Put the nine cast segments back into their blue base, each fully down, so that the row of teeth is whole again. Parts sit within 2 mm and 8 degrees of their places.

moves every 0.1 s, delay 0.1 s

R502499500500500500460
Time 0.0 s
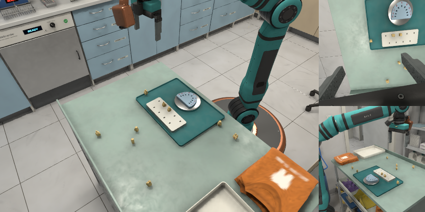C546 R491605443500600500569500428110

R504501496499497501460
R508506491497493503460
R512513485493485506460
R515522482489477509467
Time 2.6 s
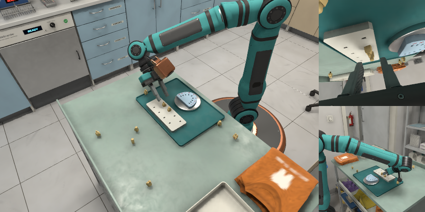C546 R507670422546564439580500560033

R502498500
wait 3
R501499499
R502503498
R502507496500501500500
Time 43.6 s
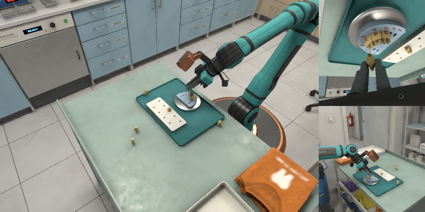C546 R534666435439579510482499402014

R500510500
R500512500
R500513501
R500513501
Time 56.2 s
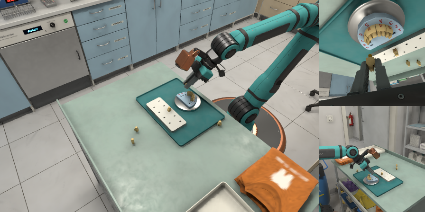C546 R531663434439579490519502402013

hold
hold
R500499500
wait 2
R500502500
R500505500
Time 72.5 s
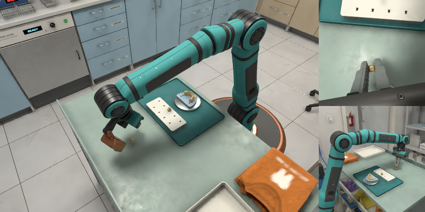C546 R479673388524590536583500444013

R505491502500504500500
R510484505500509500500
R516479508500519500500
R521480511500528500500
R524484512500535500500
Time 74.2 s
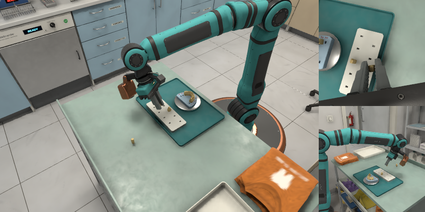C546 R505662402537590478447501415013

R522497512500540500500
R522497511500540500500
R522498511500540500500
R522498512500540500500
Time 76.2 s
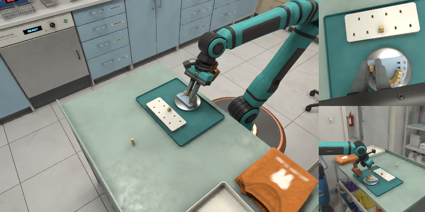C546 R534666419469591472434501575013

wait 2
R500502500500500499500
R500505500
R500509500
R501512500
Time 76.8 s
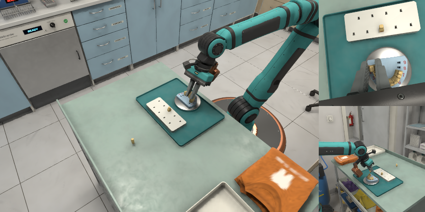C546 R534667419470591472434502575013

R501513501
R501513501
R500511501
R500509500
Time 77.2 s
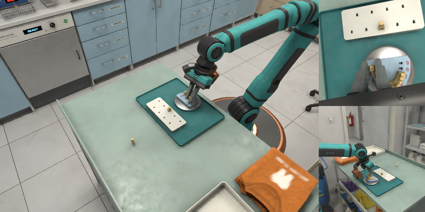C546 R534671419470591472434502575013

R501508500
R501507500
hold
R501503500
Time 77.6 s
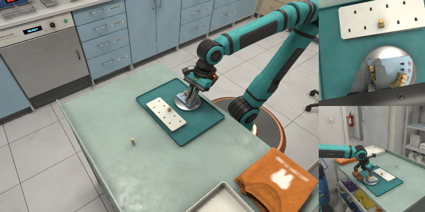C546 R534674419469591472434501575013

hold
hold
R501500500500500500514
R501500500500500500504
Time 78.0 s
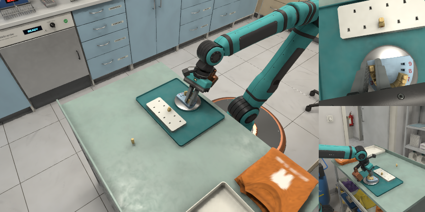C546 R534675419469591472434501575022

hold
hold
R500497501
R500491501
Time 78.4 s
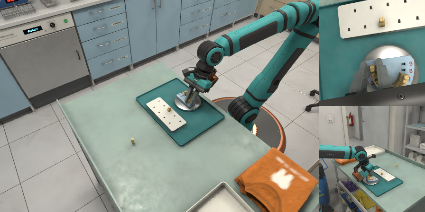C546 R534675419469591472434501575017

R500484500
R496477497501496498500
R491475493502491497515
R483479487505480495500
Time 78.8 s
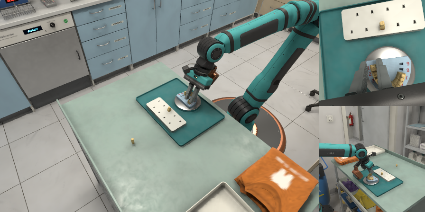C546 R534670418471591472433501574017

R478486482508471493500
R475493480511465492500
R474496479513463493500
R476498480514462494500
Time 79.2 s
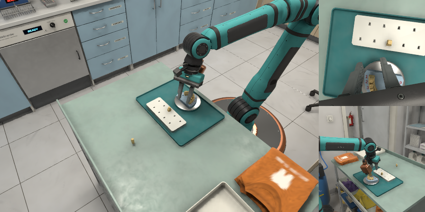C546 R525665412489596475410501544032

R476498481514462496500
R477499482514462497500
R477499482514462499500
R477500482515462501500
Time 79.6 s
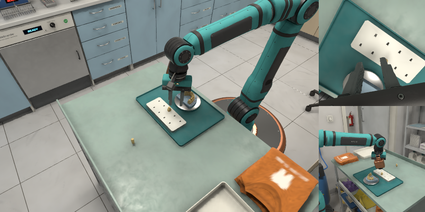C546 R517665405501600490400501500032

R477501481515462503500
R476501481514462504500
R476502481513462506500
R476502482513463507500
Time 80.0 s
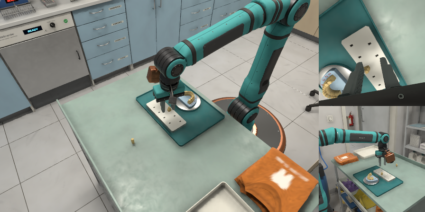C546 R509665399498600507410501456032

R476502482512463509500
R476502481511462511500
R476502481509462512500
R476502480508462513500
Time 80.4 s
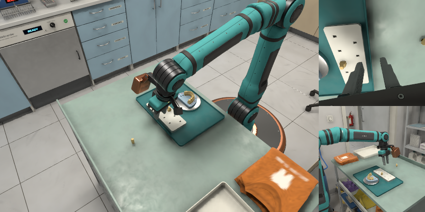C546 R501666393484597516434501425032

R475503480507462514500
R474504480505462514500
R473505479503462515500
R473505478501462515500
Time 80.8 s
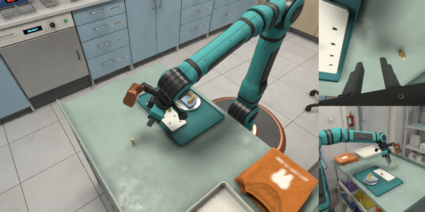C546 R491668385460591510478501402032

R472506477500462516500
R472507477498464515500
R472508478497467514500
R475509481496475511500
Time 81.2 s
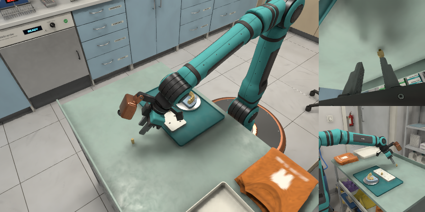C546 R482671377446583489521501402032

R479509484496483508500
R487506490497491504500
hold
hold
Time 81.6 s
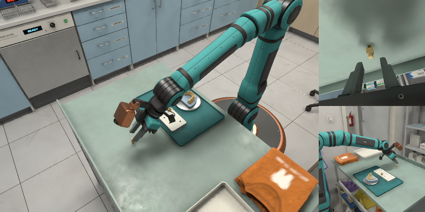C546 R476674372443579478536500407032

hold
hold
R499503500500502500500
R498507500500503500500
R497512499500503500500
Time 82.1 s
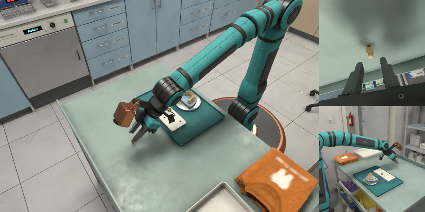C546 R476674372443579478535500406032

R497513499500503500500
R497513499
R497511499
R498508500
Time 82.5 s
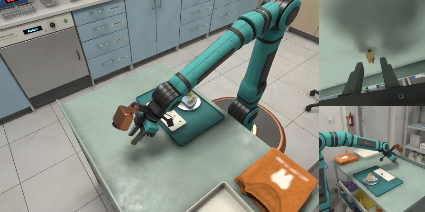C546 R474679372442579480532500405032

R499504500
hold
hold
R500499501500500501468
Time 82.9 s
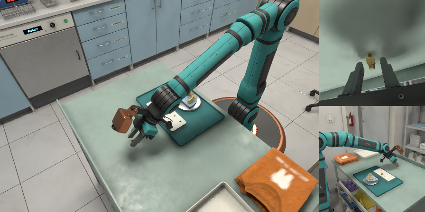C546 R474681372442579480532500405032

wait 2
R501499500
hold
R501496500
R501492500
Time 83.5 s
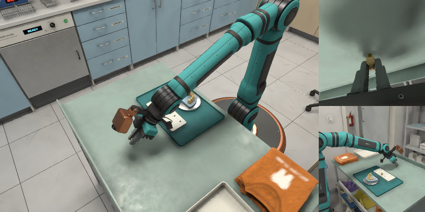C546 R474681372441579480532500405013

R501487501
R501483501
R501481501
R501482500
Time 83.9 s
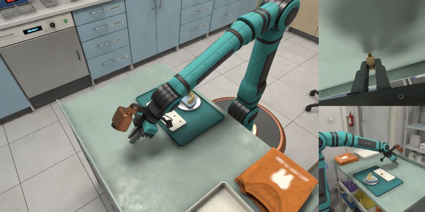C546 R474678372441579480532500405013

R501488500
hold
hold
hold
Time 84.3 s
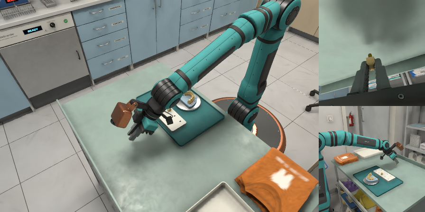C546 R474673372441579480532500405013

R505490505
R511482511
R523475525
R535474538500499500500
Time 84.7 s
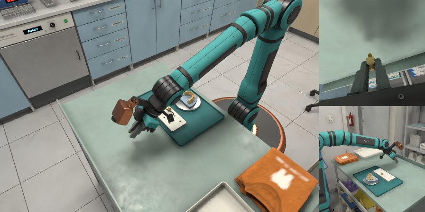C546 R477669375441579480532500405013

R544478549
R550482555500498499500
R551488557500498499500
R552491557500498499500
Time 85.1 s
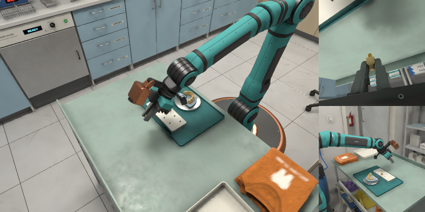C546 R490663390442579479534500406013

R553494557500498500500
R553496557500498500500
R553498558500498500500
R552500558500498499500
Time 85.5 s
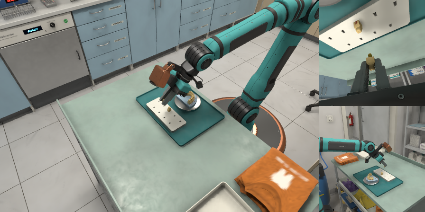C546 R509661412442578477537499407013

R550503555500498499500
R545505550
R535508538501499500500
R523510526
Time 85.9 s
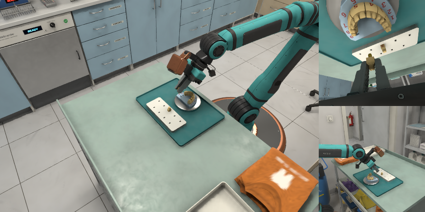C546 R525663429443578475539499408013

R511508513
R504505506
hold
hold
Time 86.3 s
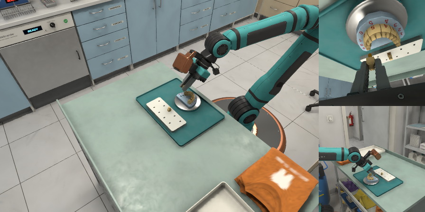C546 R528665432443579476539500408013

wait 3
R499500501
hold
hold
R500499500
hold
hold
R500502500
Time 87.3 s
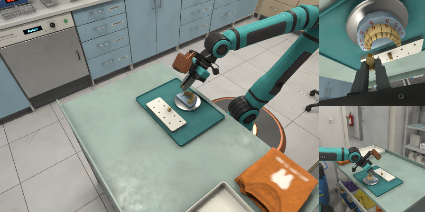C546 R527665432443579476539500408013

R500505500499499500500
R500510500
R500512501
R500514501
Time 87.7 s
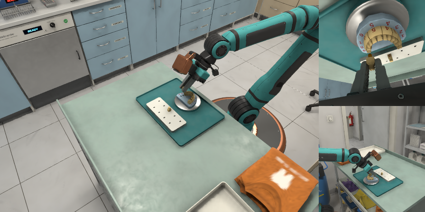C546 R527668432443578475540499408013

R500513501
R500511501
R500509500
R501509500
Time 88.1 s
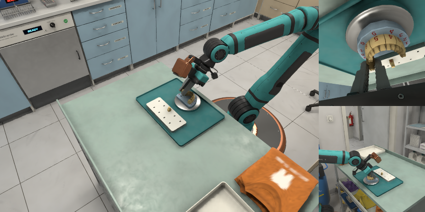C546 R527672432443578475540499408013

R501509500
R500506500
hold
hold
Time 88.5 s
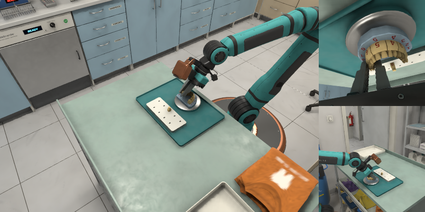C546 R527674432443578475539499408013

R500501500500500499514
R500501500500500499504
hold
hold
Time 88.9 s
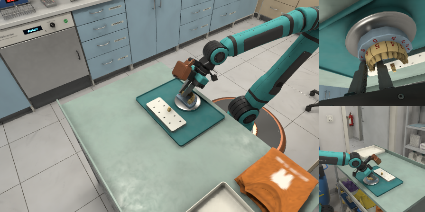C546 R527675432444579475539499408017

R500497501
R500492501
R500485500
R499478499500502501500
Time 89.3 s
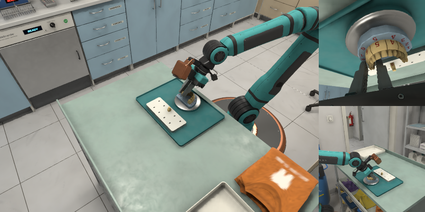C546 R527673432444579475539499408017

R498475497500505501515
R495479494500510501500
R494485492500515501500
R493492490500519501500
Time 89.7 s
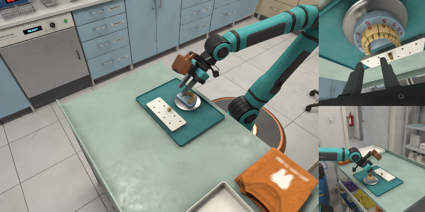C546 R526666431441578480530499405032

R492495489500521502500
R492497489500523503500
R491498489500524503500
R491499488500527503500
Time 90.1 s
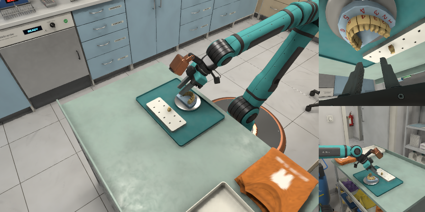C546 R524665427436577497505500400032

R490500486500529503500
R489501485500533503500
R488503483501536503500
R488504482502538503500
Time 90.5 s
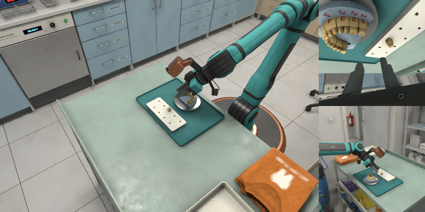C546 R521665423436575517474499403032

R487506481503539503500
R488508481503538503500
R488510482502535502500
R490511484502527501500
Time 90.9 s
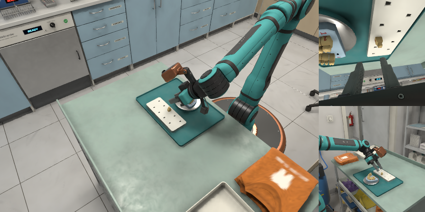C546 R516668415449572548431499427032

R492511488501519500500
R496508493501511500500
hold
hold
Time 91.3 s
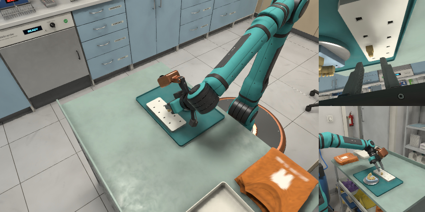C546 R513671412458571557420500440032

hold
hold
R499503502
R498508503501501500500
R497512505501502499500
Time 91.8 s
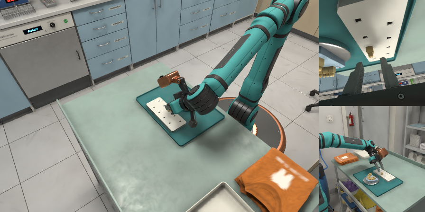C546 R513671412458571557420500441032

R497514505
R497512505
R498511505
R499508504
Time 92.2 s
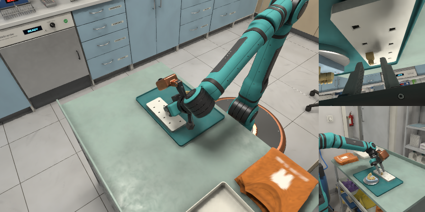C546 R512676414460571558419501442032

R500505503
R500502502
hold
R500499500500500501468
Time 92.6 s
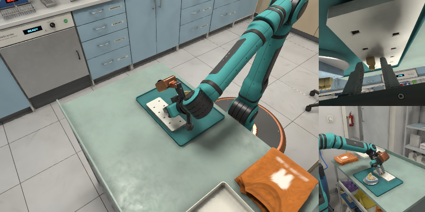C546 R512678414460571558419501442032

R501499500
hold
hold
hold
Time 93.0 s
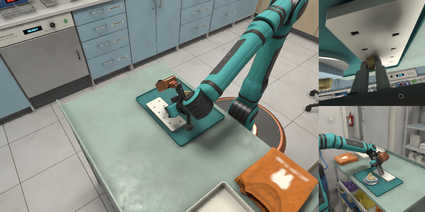C546 R512678414459570558419501442013

R500496500
R500492500
R501487501
R501482501500500500500
R501481501
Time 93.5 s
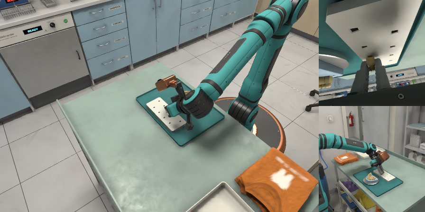C546 R511676414459570558419501442013

R501483500
R500488500
hold
hold
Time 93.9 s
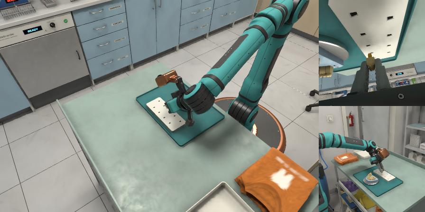C546 R511671414459570558419501442013

hold
R503492503500497500500
R504484505500493500500
R508480509500483500500
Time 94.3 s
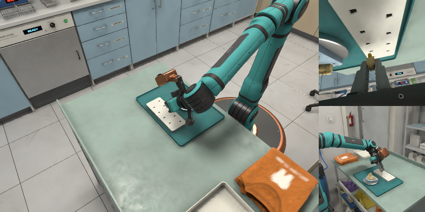C546 R512669415458570557420501440013

R510481512499474500500
R511485514499466501500
R512488515499462501500
R512492514499461501500
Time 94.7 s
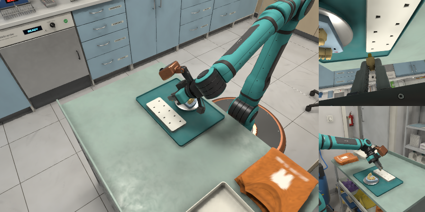C546 R514664418444571543440501420013

R512494514499461501500
R512496513498462500500
R511497513498464500500
R510498512499467500500
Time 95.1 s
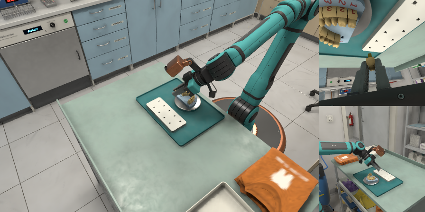C546 R519662423431571510486500401013

R509498510499471501500
R508499509499475501500
R507499508499478501500
R507500508499481500500
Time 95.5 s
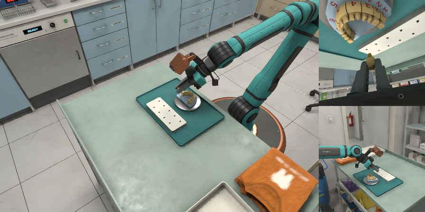C546 R521662427431571487518500402013

R506499507500482500500
R506500507500482500500
R505501507500482500500
R506502507499483500500
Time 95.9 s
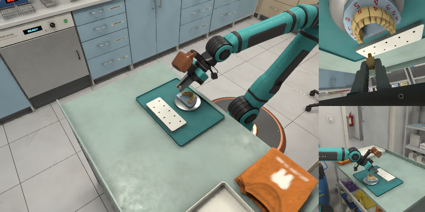C546 R523663429435571473538499408013

R505503506499484500500
R505505505500488500500
R503507504500492500500
R502506503500496500500
